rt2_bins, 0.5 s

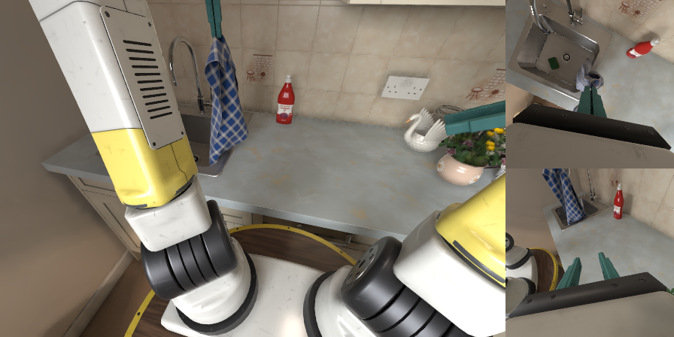R 453 -317 1180, 28 77 -57, 94 -34 -1, 40. L 566 278 1322, 22 7 -97, 23 -97 -2, 2. Head 14 41. Camera -55 20 1409, 73 18 -66, 24 -97 0

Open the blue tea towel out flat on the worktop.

0 128 128 128 128 128 128 162 151 46 156 130 118 138 249 128 128
